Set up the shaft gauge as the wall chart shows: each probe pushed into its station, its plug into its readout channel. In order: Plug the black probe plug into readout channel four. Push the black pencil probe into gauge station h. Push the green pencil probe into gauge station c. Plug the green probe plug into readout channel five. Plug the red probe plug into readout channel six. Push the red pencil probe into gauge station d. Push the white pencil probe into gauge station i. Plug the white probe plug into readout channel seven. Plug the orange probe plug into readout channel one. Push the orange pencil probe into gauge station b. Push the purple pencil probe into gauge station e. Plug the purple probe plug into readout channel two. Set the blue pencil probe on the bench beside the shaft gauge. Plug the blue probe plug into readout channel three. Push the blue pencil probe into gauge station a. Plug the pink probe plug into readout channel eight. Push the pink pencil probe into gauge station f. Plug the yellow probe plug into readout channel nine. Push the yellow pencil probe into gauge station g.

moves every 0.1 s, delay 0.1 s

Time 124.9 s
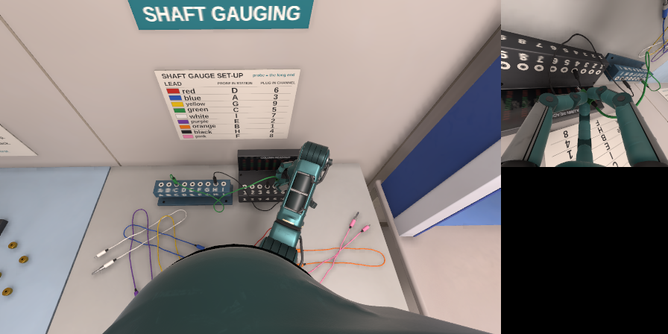C556 R526675355448580529419442514003t500497647i511507652m488507652e516635284

R501519516488513512500
R499521511489511510500
R499524506492508507500
R499525502495505504500
R499520500498503501500
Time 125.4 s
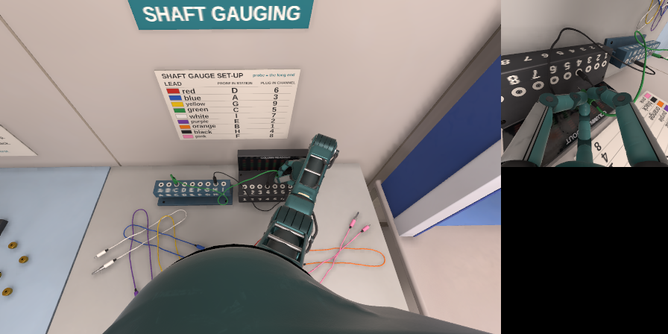C557 R526686361438574526437434540003t500497647i511507652m488507652e522626295

R499513500
R499507500
hold
hold
hold
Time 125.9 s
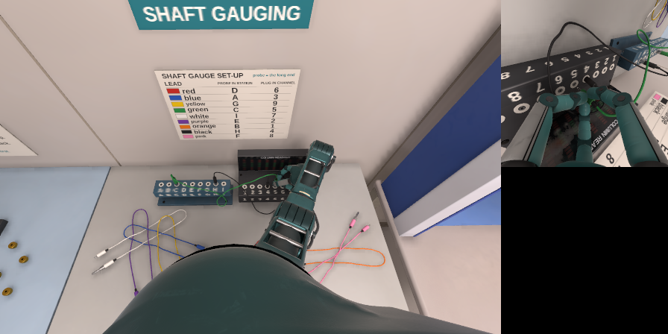C556 R525691361439574526438434542003t500497647i511507652m488507652e522626295

hold
hold
hold
hold
hold
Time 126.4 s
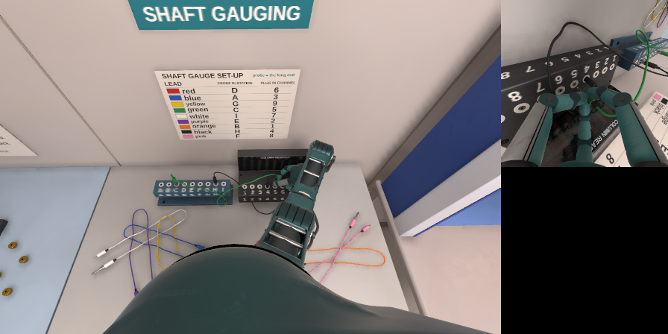C556 R525691361439575526438434542003t500497647i511507652m488507652e521626295

hold
hold
R500502500500500501500
R500504500500500502500
R501505500
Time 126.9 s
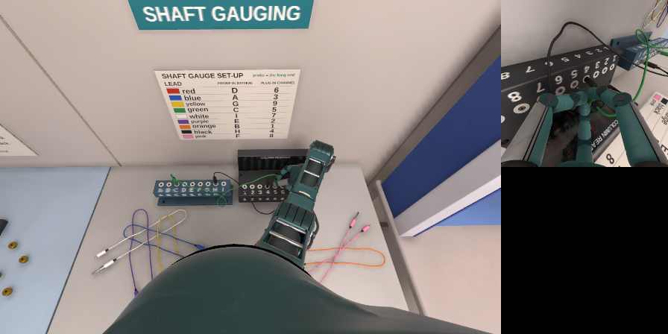C556 R525692361438574526438433542003t500497647i511507652m488507652e522626296

R501505500
R500505500
R499504499
R500504500
R500504500
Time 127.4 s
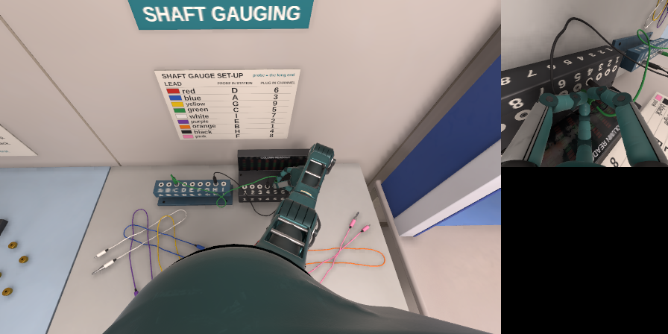C557 R525695361437573526439433542003t500497647i511507652m488507652e523625296

R500504500
R500504499
R500504499
R500504499
R499504500
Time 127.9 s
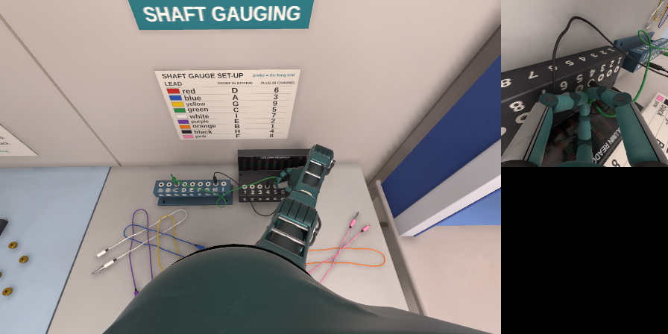C556 R526696362437573526439433542003t500497647i511507652m488507652e523624297

R499505500
hold
hold
R500502499
hold
